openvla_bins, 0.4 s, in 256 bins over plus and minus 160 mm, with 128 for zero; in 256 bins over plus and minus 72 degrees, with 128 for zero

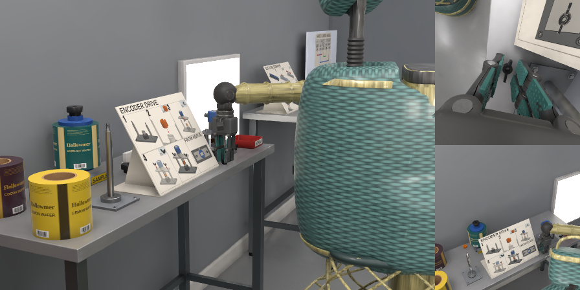R 27 42 2164, -1 98 20, -85 -11 51, 24. Camera 519, 0 -98 -21

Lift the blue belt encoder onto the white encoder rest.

130 107 125 128 128 128 55
